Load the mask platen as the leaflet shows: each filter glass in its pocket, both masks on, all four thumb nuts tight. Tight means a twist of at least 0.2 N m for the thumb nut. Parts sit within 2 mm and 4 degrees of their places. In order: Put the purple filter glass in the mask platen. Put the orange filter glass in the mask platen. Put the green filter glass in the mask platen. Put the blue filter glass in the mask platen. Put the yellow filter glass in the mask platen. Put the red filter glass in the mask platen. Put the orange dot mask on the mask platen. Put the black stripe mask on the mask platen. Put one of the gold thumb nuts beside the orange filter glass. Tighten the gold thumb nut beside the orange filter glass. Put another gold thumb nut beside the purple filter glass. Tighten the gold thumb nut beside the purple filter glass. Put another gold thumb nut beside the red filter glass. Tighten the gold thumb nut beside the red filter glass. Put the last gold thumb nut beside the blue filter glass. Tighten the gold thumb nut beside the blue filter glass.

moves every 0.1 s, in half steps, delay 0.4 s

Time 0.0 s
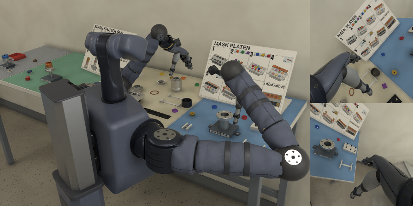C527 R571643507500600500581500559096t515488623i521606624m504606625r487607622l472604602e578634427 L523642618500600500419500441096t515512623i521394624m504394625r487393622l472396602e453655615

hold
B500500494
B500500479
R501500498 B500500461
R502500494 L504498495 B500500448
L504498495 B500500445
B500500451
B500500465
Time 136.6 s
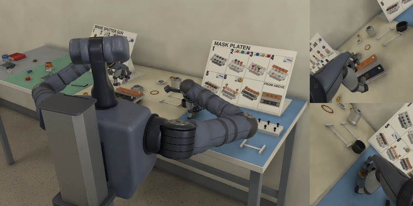C527 R534693598500600500540500592020t517522606i517571608m506544574r490541566l479539560e570655510 L453662633500600500442500419027t516482607i516424608m506457574r490460566l479461559e371646583

Rt501503500i501495500
Rt501503500i501495500
Rt500500499i500499500
Rt500502499i500497498m500500499r500500498l500500499
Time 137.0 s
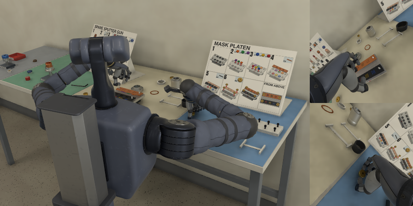C527 R534693598500600500540500592013t517526606i517565608m506544574r490541566l479539560e570655510 L453662633500600500442500419027t516482607i516424608m506457574r490460566l479461559e371646583

Rt500505498i501495497m500500497r500500497l501500497
hold
Rt500506498i501493497m500500497r500500497l501501497
Rm500500497r500500497l501500497
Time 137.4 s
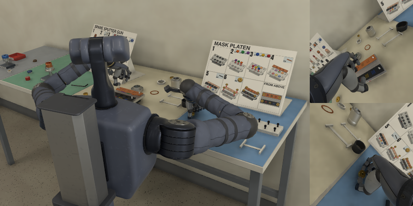C527 R534693598500600500540500592012t517526606i518563608m506544574r490541566l479539560e570655510 L453662633500600500442500419027t516482607i516424608m506457574r490460566l479461559e371646583

Rm500500497l500500498
Rm500500497r500500497l500500498
hold
R500496500m500500497r500500497l500501498
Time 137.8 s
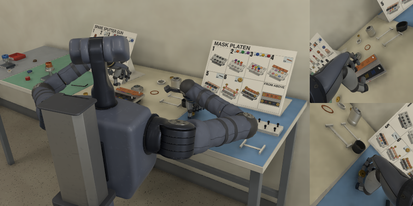C527 R534693598500600500540500592009t517529606i518563608m506544571r490540562l479540556e570655510 L453662633500600500442500419027t516482607i516424608m506457574r490460566l479461559e371646583

R500488500
R500474500m500500497r499501498l500501498
R500460500
R500446500
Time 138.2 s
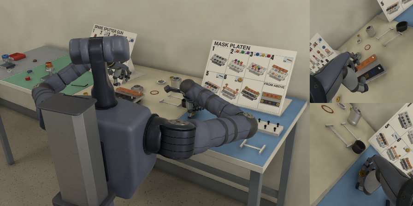C527 R534693598500600500540500592009t517529607i518563608m506544567r491540559l479540554e570655510 L453662633500600500442500419027t516482607i516424608m506457574r490460566l479461559e371646583

R500430500m500501499r500501499l500501499
R500420500
R500416500
R500420500r500502499
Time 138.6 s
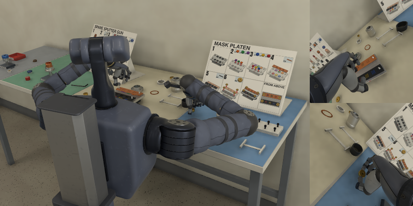C527 R534686599500600500540500592009t517529607i518563608m506544564r490541557l478541552e571653510 L453662633500600500442500419027t516482607i516424608m506457574r490460566l479461559e371646583

R501430498e497456512
R501448498
R500464500
R500480500
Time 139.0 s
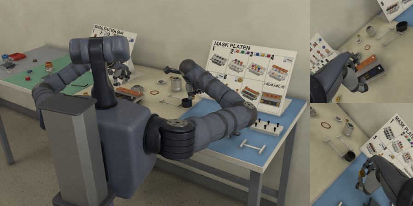C527 R534669599500600500540500592010t517529607i518563608m506545563r490542556l478542551e570646513 L453662633500600500442500419027t516482607i516424608m506457574r490460566l479461559e371646583

R500492500
hold
hold
B500500501
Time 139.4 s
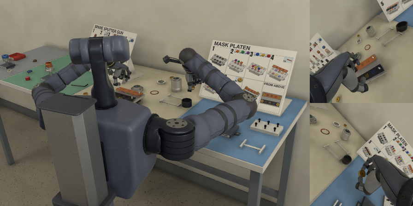C527 R534658599500600500540500592010t517529607i518563608m506545563r490543556l478542551e570639515 L453662633500600500442500419027t516482607i516424608m506457574r490460566l479461559e371646583

B500500509
B500500523
R496500501 L496500501 B500500540
R494498500500500500500 B500500553
R494498500 L494500500 B500500562
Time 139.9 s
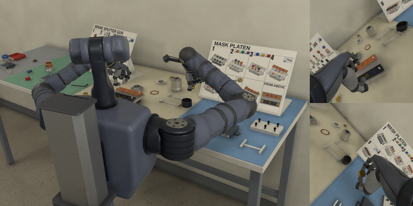C527 R534658599500600500540500592010t517529607i518563608m506545563r490543556l478542551e570638515 L452662633500600500442500418027t516482607i516424608m506457574r490460566l479461559e371646583

B500500566
R500500500 B500500567
B500500562
B499500553
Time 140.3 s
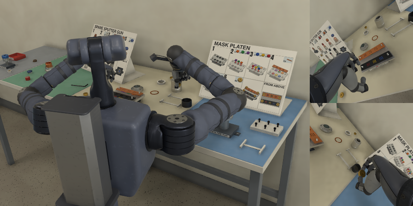C527 R516658609500600500527500596010t517529607i518563608m506545563r490543556l478542551e564638528 L430662633500600500453500412027t516482607i516424608m506457574r490460566l479461559e359646574

B499500540
R504498499 L504498499 B500500525
B501500511
R506500500 L506500502 B509500508
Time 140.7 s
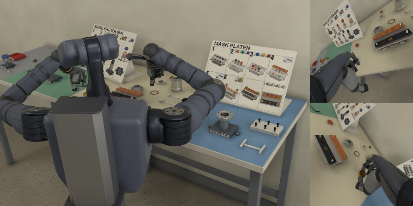C527 R487658620500600500508500600010t517529607i518563608m506545563r490543556l478542551e550638550 L398662626500600500472500404027t516482607i516424608m506457574r490460566l479461559e340646554

B524500517
B538501528
R495508511 L495508511 B548501535
L495506505 B554502539
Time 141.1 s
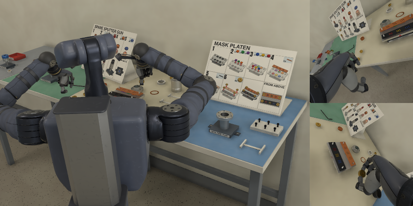C527 R477658622500600500501500600010t517529607i518563608m506545563r490543556l478542551e542638559 L388662622500600500478500402027t516482607i516424608m506457574r490460566l479461559e333646544

B553502540
R499498498 B547501536
B537501527
B523500518
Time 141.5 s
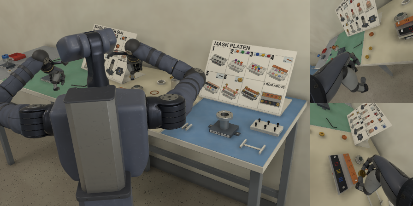C527 R462658642500600500491500600010t517529607i518563608m506545563r490543556l478542551e535638581 L373662634500600500488500401027t516482607i516424608m506457574r490460566l479461559e327646549

R504496495 L503494497
hold
hold
hold
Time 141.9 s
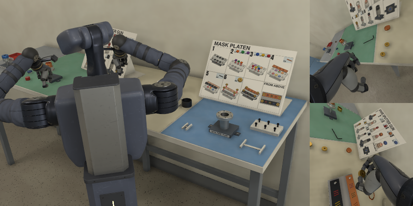C527 R444659662500600499481501598010t517529607i518563608m506545563r490543556l478542551e522638611 L357663644500600500498500400027t516482607i516424608m506457574r490460566l479461559e319646556

hold
L499502502
hold
hold
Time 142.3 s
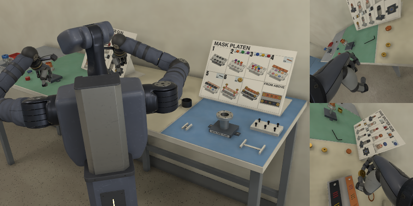C527 R444658662500600500481500598010t517529607i518563608m506545563r490543556l478542551e521638613 L357662644500600500498500400027t516482607i516424608m506457574r490460566l479461559e318646557

hold
R500500500
R502500499500498500500
R508502494500492500500
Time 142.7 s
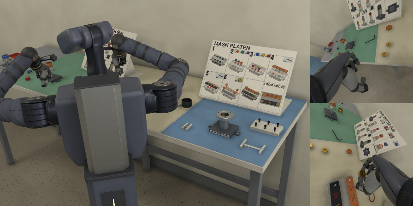C527 R444658662500600500481500598010t517529607i518563608m506545563r490543556l478542551e520638613 L357662644500600500498500400027t516482607i516424608m506457574r490460566l479461559e318646557

R516508486500482500500
R527514478500468500500
R534516474500454500500
R539518471500444500500
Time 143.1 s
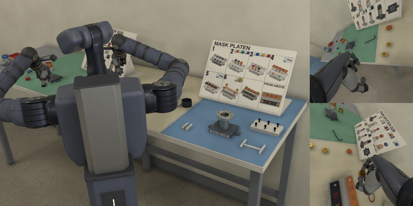C527 R444658662500600500479500598010t517529607i518563608m506545563r490543556l478542551e521638613 L356662644500600500498500400027t516482607i516424608m506457574r490460566l479461559e318646557

R539520469499438502500
R538518469499436502500
R537516471498436499500
R537518471498436499500
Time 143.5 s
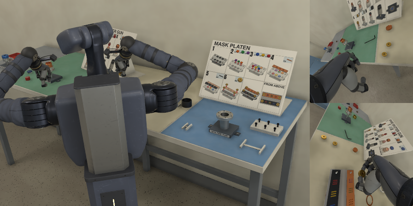C527 R450661657501600500453500588010t517529607i518563608m506545563r490543556l478542551e530642610 L357662645500600500498500400027t516482607i516424608m506457574r490460566l479461559e318646557

R538520473499436502500
R539522471500436500500
R539522469498438499500
R538524469498442499500
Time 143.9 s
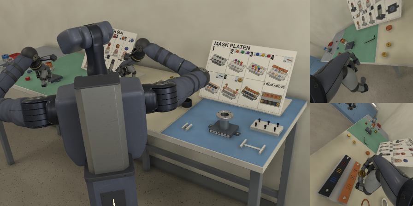C527 R459665650501600500417500556010t517529607i518563608m506545563r490543556l478542551e543647603 L357662644500600500498500400027t516482607i516424608m506457574r490460566l479461559e318646557

R534526474500452500500e514506487
R521524483500472500500
R511518491500488500500
R503512497
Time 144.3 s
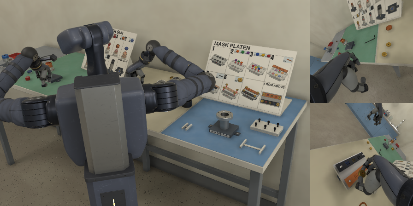C527 R467670643500600500401500511010t517529607i518563608m506545563r490543556l478542551e548650598 L357662644500600500498500400027t516482607i516424608m506457574r490460566l479461559e318646557

R500504500498500499500
R500500500
hold
hold
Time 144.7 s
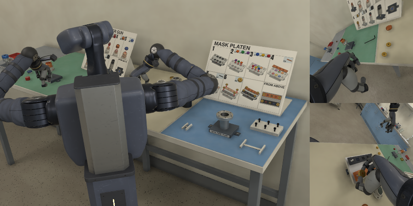C527 R471675640500600501400500492010t517529607i518563608m506545563r490543556l478542551e551652596 L357662644500600500498500400027t516482607i516424608m506457574r490460566l479461559e318646557

R501500498
R501504498
R501506498
R500506500
hold
R500502500
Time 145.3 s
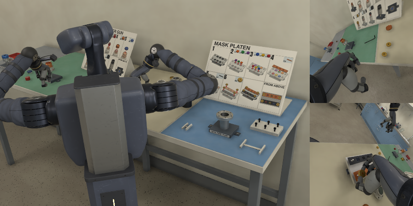C527 R471675640500600500400500492010t517529607i518563608m506545563r490543556l478542551e551652596 L357662644500600500498500400027t516482607i516424608m506457574r490460566l479461559e318646557

R500502500501502498500
R501502498501510498500
R499502498500518500500
R498504499500524500500
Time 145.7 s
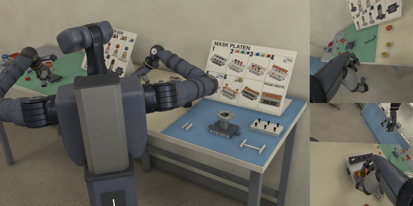C527 R471677640500600500400500493010t517529607i518563608m506545563r490543556l478542551e551653595 L357662644500600500498500400027t516482607i516424608m506457574r490460566l479461559e318646557

R498502501500530500500
R501502502502534501500
R504502501502536501500
R504502499500536500500
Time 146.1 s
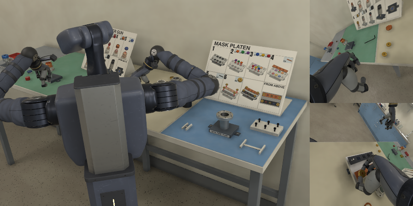C527 R471677640501600500400501500010t517529607i518563608m506545563r490543556l478542551e552653594 L357662645500600500498500400027t516482607i516424608m506457574r490460566l479461559e318646557

R502502499500536500500
R501502498500536500500
R499502498500534500500
R498502499500528500500
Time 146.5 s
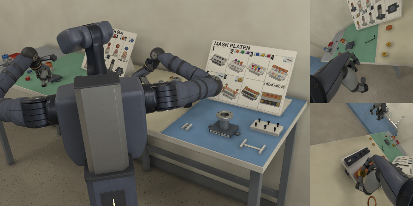C527 R471678640501600500403501525010t517529607i518563608m506545563r490543556l478542551e556652591 L357662644500600500498500400027t516482607i516424608m506457574r490460566l479461559e318646557

R500502500500522500500
hold
hold
R500500500502500501500t499504498i501493498
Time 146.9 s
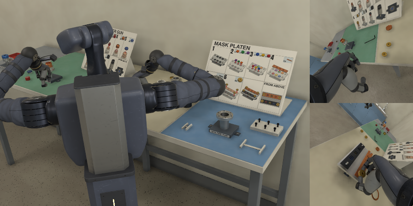C527 R472678640501600500413501550010t517529607i518563608m506545563r490543556l478542551e558652589 L357662644500600500498500400027t516482607i516424608m506457574r490460566l479461559e318646557

Rt500502499i501497499
R500500500500500500500t500499500i500500499
Rt500498500i500501500
Rt500497499i500502499
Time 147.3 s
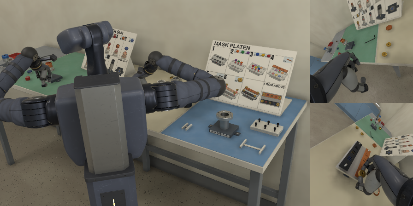C527 R472679640501600500419501558010t517529607i518563608m506545563r490543556l478542551e558652589 L357662645500600500498500400027t516482607i516424608m506457574r490460566l479461559e318646557

Rt500496500i500504500
Rt499493499i499508499m500499504r500499502l500499501
Rt500496500i499506500m500499507r500498506l501498505
Rm500499507r500498504l500499504
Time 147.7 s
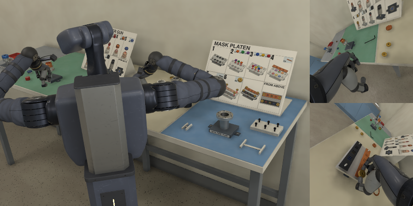C527 R472679640501600500419500558012t517527607i518565608m506545563r490543556l478542551e558652589 L357662645500600500498500400027t516482607i516424608m506457574r490460566l479461559e318646557

Rm500500506r500497504l500499503
Rm500500504r500498504l501498503
Rm500500503
Rl501499502
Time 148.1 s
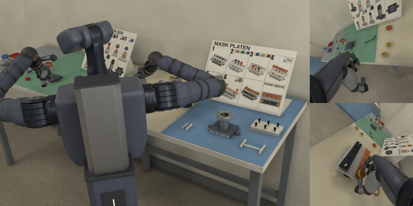C527 R471679640501600500419500558021t517521606i517572608m506543568r490542559l478540554e558652589 L357662644500600500498500400027t516482607i516424608m506457574r490460566l479461559e318646557

Rr500500502l500500501
hold
R501500498t500501500i500499500r500501502l500501502
R493500488l500501501
R485500473t500502500i500498500
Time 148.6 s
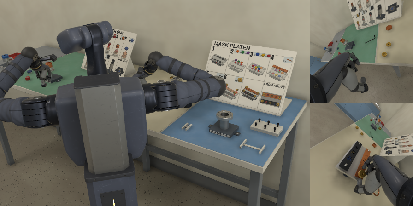C527 R471679640501600500419500558021t517522607i517572608m506543574r490539565l479538558e558652589 L357662644500600500498500400027t516482607i516424608m506457574r490460566l479461559e318646557

R476502489t500505500i500495500
R468502525i501495500
R464502540500498500500i501495500
R467500539500496500500i501495500
R485500539500494500500t497504499i500495500
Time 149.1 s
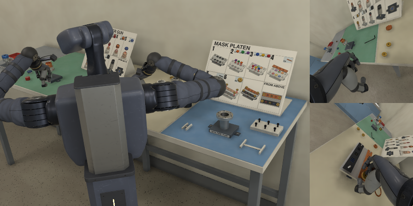C527 R469679637501600500419500558019t517523607i517570608m506543574r490540566l479539559e558652589 L357662644500600500498500400027t516482607i516424608m506457574r490460566l479461559e318646557

R508500538502494501500t496505499i500495500
R530500527502494501500t493507499i501495500
R545508510500492500500t490506500i500495500
R551514489498490501500t493502501i501495500
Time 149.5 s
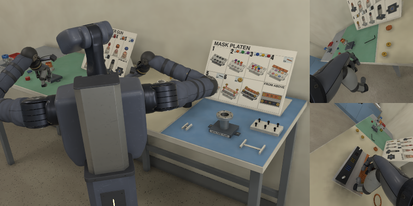C527 R462679643501600499418501557015t523524607i518564608m506543574r490540566l479539559e551654595 L356662644500600500498500400027t516482607i516424608m506457574r490460566l479461559e318646557

R548514476498492499500t497499503i501495500
R545512473500492500500t499498504i501495500
R542510474500492500500t500497505i500495500
R543512470498494499500t500499504i500498499
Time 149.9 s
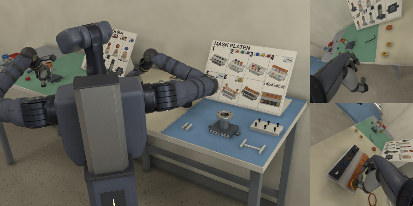C527 R467678646500600500415500553000t520535603i518558608m506543574r490540566l479539559e551653595 L356662644500600500498500400027t516482607i516424608m506457574r490460566l479461559e318646557

R543514464498492499500t499501502
R524508457498490501500t499503501
R498502456498492499500t500504500
R471502471501490498500
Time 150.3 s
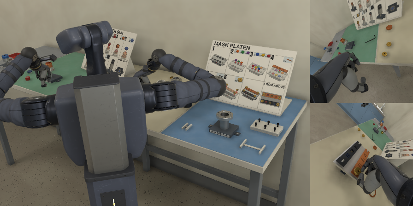C527 R475677643500600501413499549000t518539604i517561612m506543574r490540566l479539559e559652588 L356662645500600500498500400027t516482607i516424608m506457574r490460566l479461559e318646557

R457504497501490498500t500501498i500498499r500500499
R450506515498492499500t501506496i501496498m500500498r500500497l500500498 L497504503
R453508527498494499500t501512493i501493495m500500497l501500497 L497504503
R457510528499494498500t502513493i502492495m500500497r500500497
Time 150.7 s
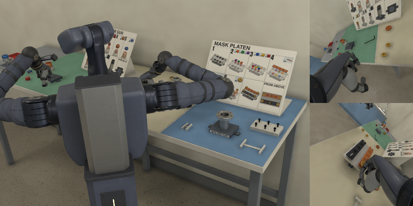C527 R480679635500600500411500546000t517540607i519552607m506543574r490540566l479539559e565651582 L357662644500600500498500400027t516482607i516424608m506457574r490460566l479461559e318646557

R461502522m500500497r500500497l501501497
R464498525500496500500m500500497r500500497 L501500502
R463500529500494500500i502492495m500500497r500500497l500500498e464498532 L501502504
R478504535500494500500m500500497r500500497l500500498
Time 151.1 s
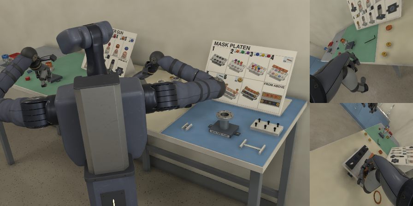C527 R470679637500600500408500540000t519540605i521550606m506543572r490540564l479539557e558653588 L356662644500600500498500400027t516482607i516424608m506457574r490460566l479461559e318646557

R499506533500494500500m500500497l500500498
R521506520500494500500i502491494m500500497r500501498l500501498
R539502502499492502500m500500497r499501498
R550504491500492500500t500511493i502490494m500501498l500501499
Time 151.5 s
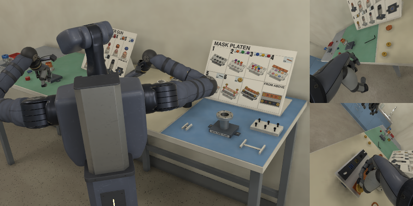C527 R461678642500600500407500536000t520541606i519550607m507543568r490540560l479540554e550654596 L356662644500600500498500400027t516482607i516424608m506457574r490460566l479461559e318646557

R553508481500494500500r500501499l500501499 L504498499
R551508479500494500500m500501499
R550510476498494499500m500501499r500501499
R547512473498494499500r499501499
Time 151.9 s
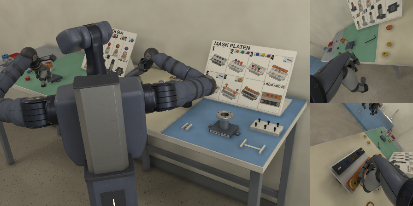C527 R465678646500600500405500531000t519543606i519552607m507544564r490541557l479541552e549654596 L356662645500600500498500400027t516482607i516424608m506457574r490460566l479461559e318646557

R544512468498492499500r499501499
R528510466498492499500t502510494 L499498498
R508512463499492498500
R484512475499492498500r500501500
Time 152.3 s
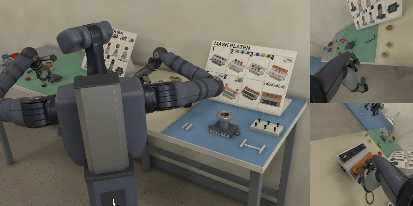C527 R476678644500600501404500528000t517543605i519552607m507545563r490542556l478542551e556653591 L357662645500600500498500400027t516482607i516424608m506457574r490460566l479461559e318646557

R463510490499492498500
R448510500499492498500t502512493
R443510511501492498500i502492494 L495504503
R448512515499494498500
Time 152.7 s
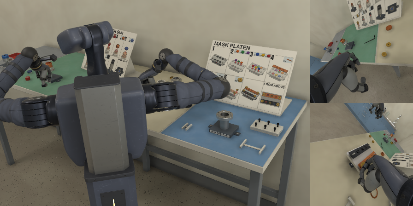C527 R480678637499600501403499524000t517542606i519551607m507545563r490542556l478542551e562652585 L357662644500600500498500400027t516482607i516424608m506457574r490460566l479461559e318646557

R455508513501496498500
R458504516500494500500e465502530
R459504522500494500500e465498530 L501502504
R472506528498494499500i502491494
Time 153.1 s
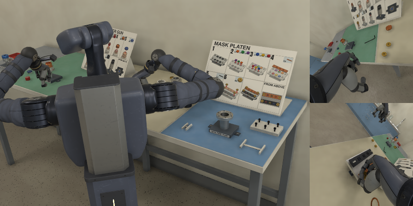C527 R470679636500600500402500517000t518540606i519549607m507545563r490543556l478542551e556654590 L356662644500600500498500400027t516482607i516424608m506457574r490460566l479461559e318646557

R492508531498494499500t500512493
R516506523500494500500i502491494
R537502510501494502500i502491494m500500501
R549502501499494502500t500510494
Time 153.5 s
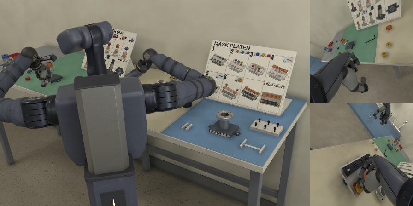C527 R461679640501600501401500514000t519541606i519550607m507545563r490543556l478542551e549654597 L356662644500600500498500400027t516482607i516424608m506457574r490460566l479461559e318646557

R555506494500494500500i502490494l500500501 L504498499
R554508492500494500500t501510493
R555510490498494499500t503511493i503488493
R554510486498492499500l501500500
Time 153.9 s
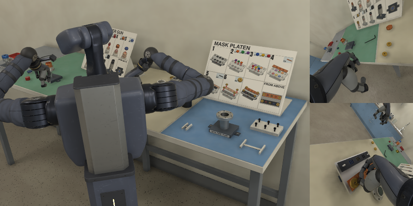C527 R464679644500600500400500509000t518542607i519552608m507545563r490543556l478542551e547654598 L356662644500600500499500400027t516482607i516424608m506457574r490460566l479461559e318646557

R551510479498492499500m500500499
R535510472500492500500l500500499
R513510468501492498500t503511493 L498500499
R487510472499492498500
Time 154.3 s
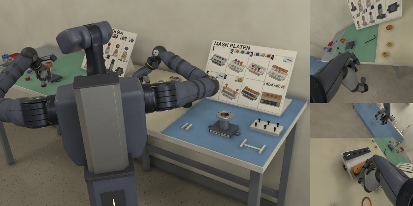C527 R475678645500600501400500505000t516543606i519553607m507545563r490543556l478542552e552654594 L356662645500600500498500400027t516482607i516424608m506457574r490460566l479461559e318646557

R464508480499492498500
R447506488499492498500t502512493i502491493l501500500
R438508493499492498500t502511495i501496496m500500501l501500501 L494502500
R449512498499494498500t502513494i501494495m500500502r500499501 L489506501
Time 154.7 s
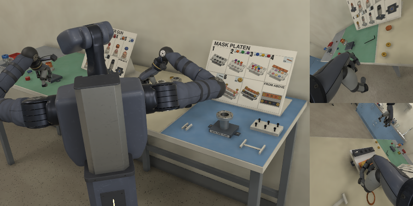C527 R481679639499600501400499501000t516542607i519551608m507545562r490543556l478542551e558653589 L357662644500600500498500400027t516482607i516424608m506457574r490460566l479461559e318646557

Rt503515492i502491493m500500501
L503502505
Rm500500499r500501499
Rl500500499
